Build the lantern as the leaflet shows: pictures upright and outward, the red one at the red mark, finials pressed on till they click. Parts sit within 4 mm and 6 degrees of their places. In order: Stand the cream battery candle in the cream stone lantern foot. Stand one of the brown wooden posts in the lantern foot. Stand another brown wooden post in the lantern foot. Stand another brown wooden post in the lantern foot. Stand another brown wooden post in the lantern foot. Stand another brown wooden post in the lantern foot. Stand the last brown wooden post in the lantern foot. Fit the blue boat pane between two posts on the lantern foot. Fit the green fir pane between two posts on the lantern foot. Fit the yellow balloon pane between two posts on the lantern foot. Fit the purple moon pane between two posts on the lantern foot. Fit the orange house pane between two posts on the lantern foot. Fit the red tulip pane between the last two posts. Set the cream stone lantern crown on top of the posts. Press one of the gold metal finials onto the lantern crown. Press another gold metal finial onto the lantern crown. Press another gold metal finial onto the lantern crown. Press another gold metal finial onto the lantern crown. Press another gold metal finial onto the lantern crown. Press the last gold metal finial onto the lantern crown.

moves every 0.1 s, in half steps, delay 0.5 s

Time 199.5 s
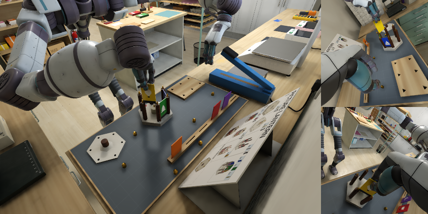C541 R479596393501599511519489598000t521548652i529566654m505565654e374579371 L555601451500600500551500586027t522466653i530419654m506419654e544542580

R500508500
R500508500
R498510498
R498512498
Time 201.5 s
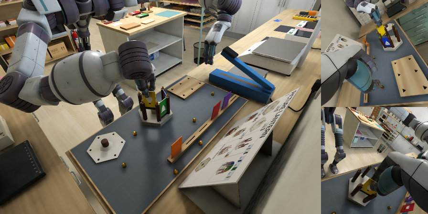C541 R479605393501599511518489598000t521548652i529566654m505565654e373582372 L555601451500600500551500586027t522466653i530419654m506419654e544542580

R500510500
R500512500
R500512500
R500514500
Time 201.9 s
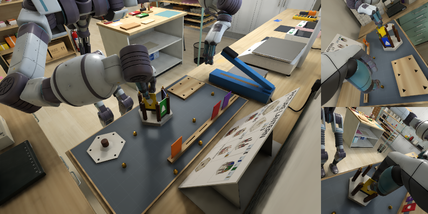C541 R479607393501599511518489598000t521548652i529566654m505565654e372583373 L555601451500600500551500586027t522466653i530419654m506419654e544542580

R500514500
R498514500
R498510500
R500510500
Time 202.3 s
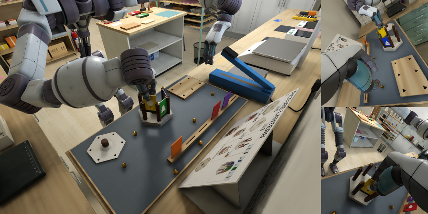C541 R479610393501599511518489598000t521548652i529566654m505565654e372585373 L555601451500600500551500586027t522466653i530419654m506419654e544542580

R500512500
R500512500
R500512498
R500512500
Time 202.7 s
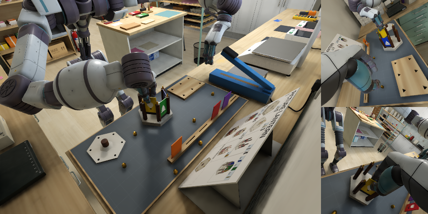C541 R479613393501599511518489598000t521548652i529566654m505565654e372586373 L555601451500600500551500586027t522466653i530419654m506419654e544542580

R500512500
R500512502
R500512500e498498500
R500514502
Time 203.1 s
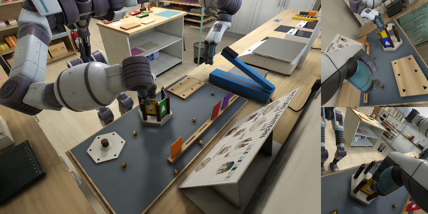C541 R479615393501599511518489598000t521548652i529566654m505565654e371587374 L555601451500600500551500586027t522466653i530419654m506419654e544542580

R500512500
R500514500
R500512500
R500512500
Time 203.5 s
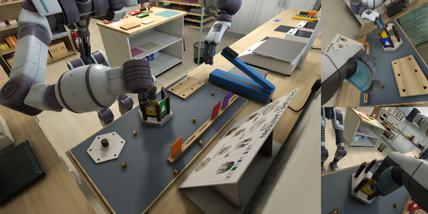C541 R479617393501599511518489598000t521548652i529566654m505565654e371588374 L555601451500600500551500586027t522466653i530419654m506419654e544542580

R500510502
R502506500
R500500500
hold
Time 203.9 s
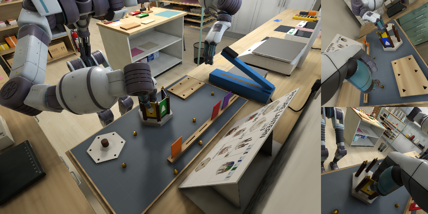C541 R479620393501599511518489598000t521548652i529566654m505565654e371589374 L555601451500600500551500586027t522466653i530419654m506419654e544541580

hold
hold
hold
hold
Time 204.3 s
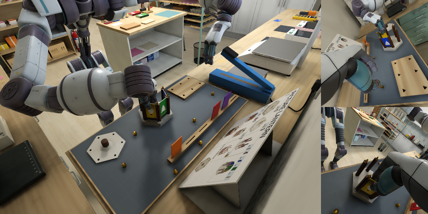C541 R479621394501599511518489598000t521548652i529566654m505565654e371589374 L555601451500600500551500586027t522466653i530419654m506419654e544541580

Rt500512496i500493497m501496498
Rt500502500i500499500m500499500
Rt500499500i500501500m500501500
hold
Rt500500499i500501499m500501499
Rt500499500i500501500m500501500
Rt500496500i500504500m500504500
Rt500491500i500509500m500510500
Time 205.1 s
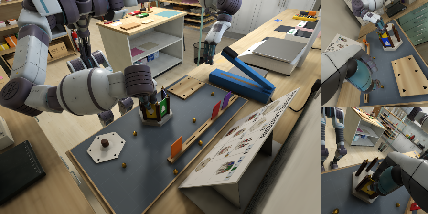C541 R479621393501599511518489598001t521546653i529567654m505566655e371589374 L555601451500600500551500586027t522466653i530419654m506419654e544541580

Rt500489500i500512500m500513500
hold
Rt500497501i501505501
hold
Rm501500500
Rm501500500
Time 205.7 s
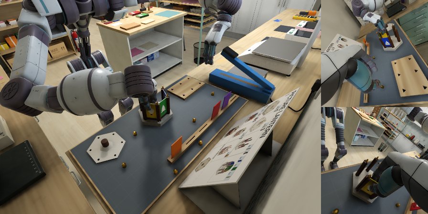C541 R479621393501599511518489598010t521542653i529572654m505571654e371589374 L555601451500600500551500586027t522466653i530419654m506419654e544541580

hold
hold
R500488500
R500472500
R500450498
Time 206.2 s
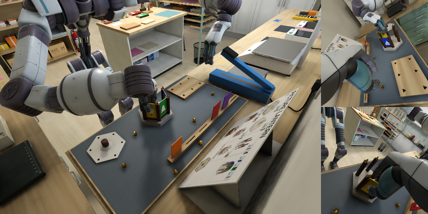C541 R479621393501599511518489598026t521534654i530581655m506581654e371589374 L555601451500600500551500586027t522466653i530419654m506419654e544541580

R499438496
R494438487500506502500
R491448474498512502500
R485468452498522502500e470476486
R482484435498528502500e458480486
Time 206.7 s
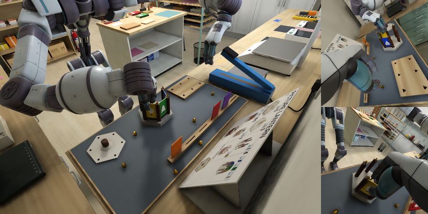C541 R479618393501599511518489598026t521534654i530581655m506581654e371588374 L555601451500600500551500586027t522466653i530419654m506419654e544541580

R476494426498532502500
R476496426496532501500
R474496426496534501500
R476496426496534501500
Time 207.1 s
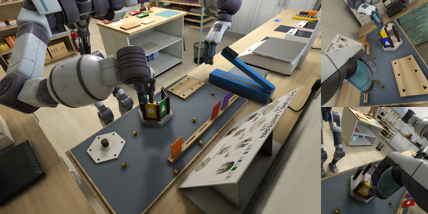C541 R478606390501600510523490597026t521534654i530581655m506581654e371584372 L555601451499600500551500586027t522466653i530419654m506419654e544541580

R474496426495534503500
R474494424493532503500e456480494
R472498423494532501500e456480494
R472498423494534501500
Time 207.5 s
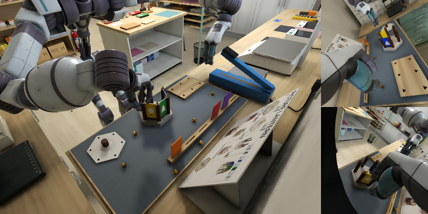C541 R473605373501600507547493588026t521534654i530581655m506581654e360580370 L555601451500600500551500586027t522466653i530419654m506419654e544542580

R474500426496534501500
R477496430496530501500
R484498446496524501500
R489498463496516501500
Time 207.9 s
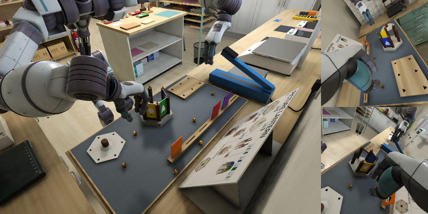C541 R468604360501600504564496577026t521534654i530581655m506581654e353578369 L555601451500600500551500586027t522466653i530419654m506419654e544542580

R495498483
R497498493498502500500
R500500500
hold
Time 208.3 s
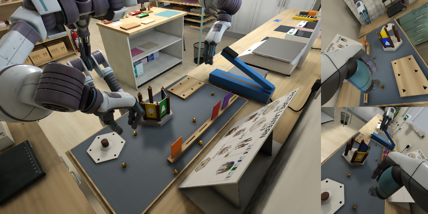C541 R463604345500600502579499561026t521534654i530581655m506581654e346575368 L555601451500600500551500586027t522466653i530419654m506419654e544541580

hold
L503502493500494500500
L505504485500488500500
L510506471498478500500
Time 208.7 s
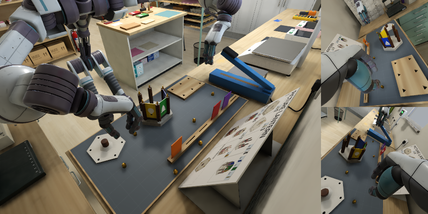C541 R462603342500600500582500557026t521534654i530581655m506581654e345575368 L555601451500600500551500586027t522466653i530419654m506419654e544541580

L512508462498468500500
L513510456496462499500
L513510456496462499500
L513508456496462499500e501486484
L513508456496462497500e502478480
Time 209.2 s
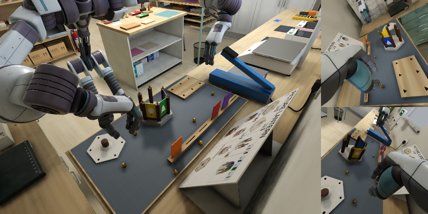C541 R462603342500600500582500557026t521534654i530581655m506581654e344575368 L555602449499600500546500589027t522466653i530419654m506419654e544541578

L512506458496462497500
L510512459496462497500
L513506456496462497500
L513508456496460497500
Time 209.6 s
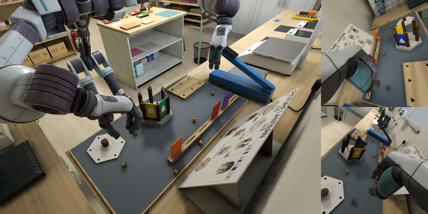C541 R462603342500600500582500557026t521534654i530581655m506581654e344575368 L558603441499600499525502597027t522466653i530419654m506419654e544541576

L515508456496460499500
L515506454496462497500e502484458
L515508454496462497500e501482453
L511510453496462497500
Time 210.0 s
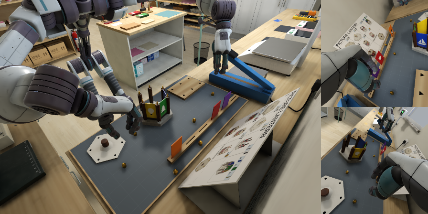C541 R462603342500600500582500557026t521534654i530581655m506581654e344574368 L561605431501600497496503600027t522466653i530419654m506419654e545537570

L511508455496460497500
L512512458498460498500
L513508456496462497500
L513510456496464497500
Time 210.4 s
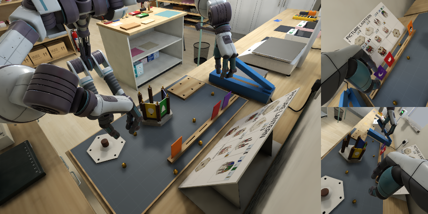C541 R462603342500600500582500557026t521534654i530581655m506581654e344575368 L564607423502600496470505595027t522466653i530419654m506419654e545534562

L511524463498470498500e497508444
L509540473498476498500e497514455
L505558487e499524471
Re498498498 L501568496e499532484
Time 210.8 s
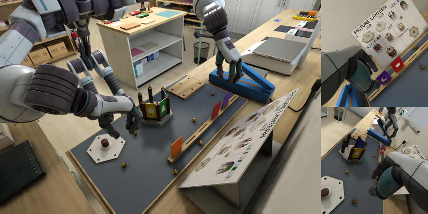C541 R462604342500600500582500557026t521534654i530581655m506581654e344574368 L566609415503600495448506585027t522466653i530419654m506419654e545534554

L500562502
L502538498
L500522500500498500500
hold
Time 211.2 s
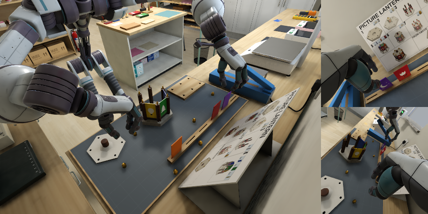C541 R462604342500600500582500557026t521534654i530581655m506581654e344574368 L568613408505600494432508573027t522466653i530419654m506419654e545536544

R500500500
hold
hold
L499500504t499498500i500503500m500503500
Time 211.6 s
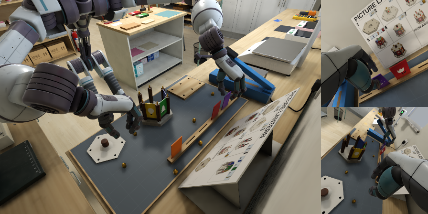C541 R462603342500600500582500557026t521534654i530581655m506581654e344574368 L569624407506600494430508571027t522466653i530419654m506419654e545542541

L501502504t499496500i500504500m500505500
Li500504500
Lt500497500i500504500m500505500
Lt500497500i500504500m500505500
Li500505500m500505500
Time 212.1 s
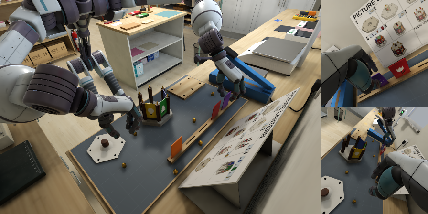C541 R462603342500600500582500557026t521534654i530581655m506581654e344574368 L569626407506600494430508571027t522466653i530419654m506419654e545542541

Lt500497500i500505500m500505500
Lt500497500i500505500m500505500
Lt500497500i500505500m500505500
Lt500497500i500505500m500505500
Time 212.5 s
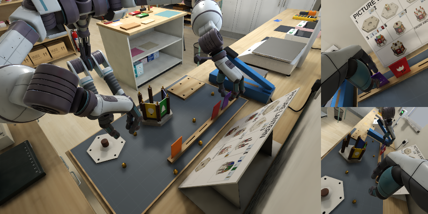C541 R462603342500600500582500557026t521534654i530581655m506581654e344574368 L569626407506600494430508571018t521462653i530423654m506424654e545543542

Lt500497501i500505500
Lt500496501
Lt500497499i500502499
Lt501489496i499507497m500504498
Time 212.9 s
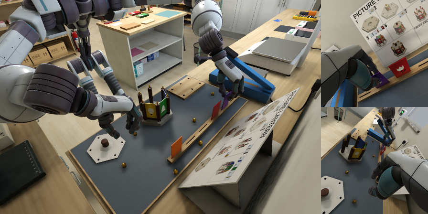C541 R462603342500600500582500557026t521534654i530581655m506581654e344574368 L569626407506600494430508571008t521459653i530429655m506431654e545543542

Lt502482493i499512495m501507496
Lt502481493i499512495m501507496
Lt502481493i500513495m501509496
L500492500
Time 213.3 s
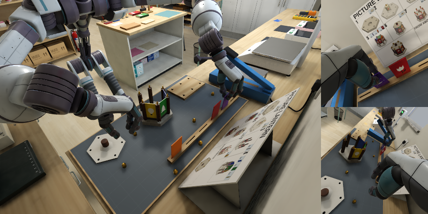C541 R462603342500600500582500557026t521534654i530581655m506581654e344574368 L569626407506600494430508571001t521456654i530435655m506435655e545542542

L500482502
L498464502500502500500
L493448503e500470510
L481436502500506500500e500464512
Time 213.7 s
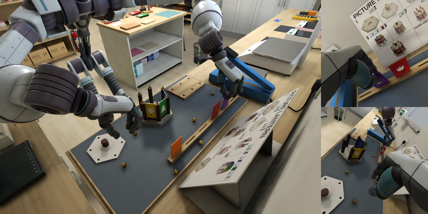C541 R462603342500600500582500557026t521534654i530581655m506581654e344574368 L569626407506600494430508571000t522454653i530436654m506436654e545543542

L463436503500512500500e500466518
L448446506502520500500e500472522
L437452510502522500500e501476529
L435450510500524500500e500474531
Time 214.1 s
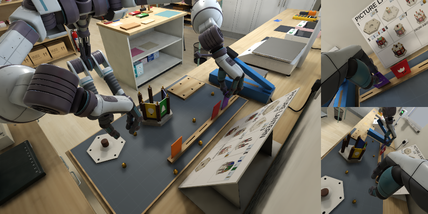C541 R462603342500600500582500557026t521534654i530581655m506581654e344574368 L568620408506600494430508571000t522454653i531437654m506436654e545540543

L426460512500524502500e501480529
L429452511500526502500
L428452512502526502500
L428456512502526502500
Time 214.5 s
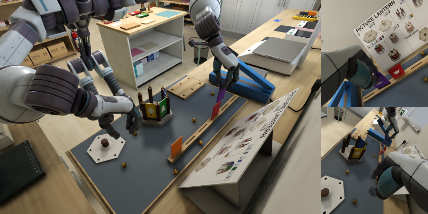C541 R462603342500600500582500557026t521534654i530581655m506581654e344573368 L559608409506600493439509579000t522454653i531437654m506436654e545533547

L427454510500524502500e497476516
L429454509500524502500
L429454511500526502500
L426470514502526502500
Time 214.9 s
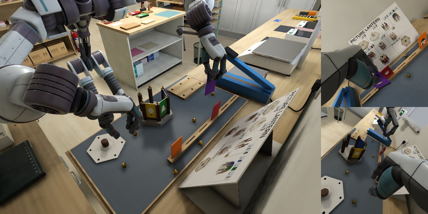C541 R462603342500600500582500557026t521534654i530581655m506581654e344575368 L545599412504600493453509588000t522454653i531437654m506436654e545529553

L424480512500528500500e498488510
L420492511500528500500
L418498511500528502500
L418498511500528502500
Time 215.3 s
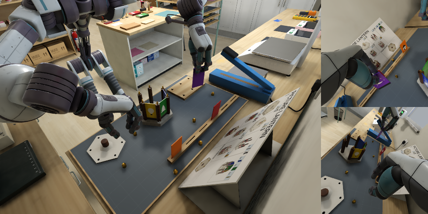C541 R462603342500600500582500557026t521534654i530581655m506581654e344574368 L530590414503600492469509595000t522454653i531437654m506436654e544525556

L420500513500530502500e500498500
L418500513500530502500e499496494
L416498512500528502500e500496492
L416502512500528502500e500500488
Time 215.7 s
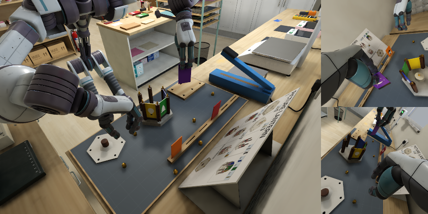C541 R462604342500600500582500557026t521534654i530581655m506581654e344574368 L517588416502600491485509598000t522454653i531437654m506436654e544524557

L424508512500526502500e501504486
L445510510500520502500e500506488
L466516506500512502500e502510492
L485514503500506502500e501508496
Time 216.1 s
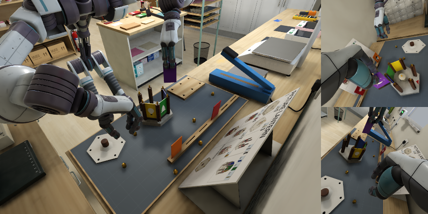C541 R462603342500600500582500557026t521534654i530581655m506581654e344575368 L500588419500600491505509599000t522454653i531437654m506436654e544524556

hold
hold
L500500500
hold
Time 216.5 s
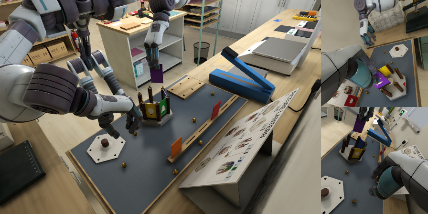C541 R462604342500600500582500557026t521534654i530581655m506581654e344574368 L486589421498600490521510597000t522454653i531437654m506436654e544524553

Lt502480492
L498500498500502498500
hold
L496500497498502498500
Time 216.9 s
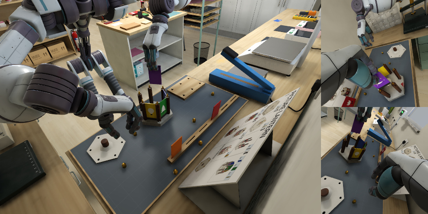C541 R462603342500600500582500557026t521534654i530581655m506581654e344574368 L485590421497599490522510597000t522454653i531437654m506436654e544525553

hold
L498506500
L500510500
L500514500
L500512500
